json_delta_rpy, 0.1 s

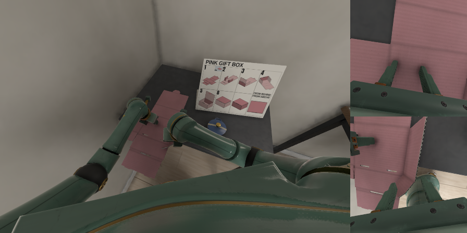R 325 -54 946, 24 6 -97, -15 -98 -10, 55. L 501 52 867, 26 -18 -95, -57 -82 0, 50. Base. Camera 106 -13 1461, 56 -11 -82, -19 -98 0

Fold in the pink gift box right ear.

{"right": {"position": {"x": 0.0, "y": 0.6, "z": -2.3}, "rotation": {"roll": -0.3, "pitch": 0.0, "yaw": 0.5}}, "left": {"grip": 0.46}}
